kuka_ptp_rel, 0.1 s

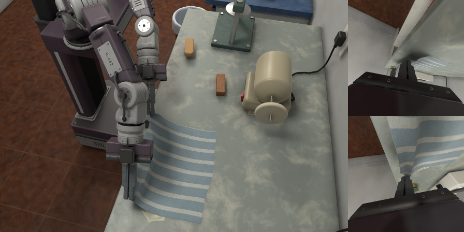R joints 47 52 70 -48 30 71, 415 -709 56, 10 -66 -74, 99 15 0, 2. L joints -57 61 61 69 14 -78, 391 -436 57, 23 -78 -59, 96 29 0, 2. Torso joints 559. Camera 597 -946 772, -14 57 -81, 97 24 0

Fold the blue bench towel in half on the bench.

R: GRIP(0.0)
L: GRIP(0.0)
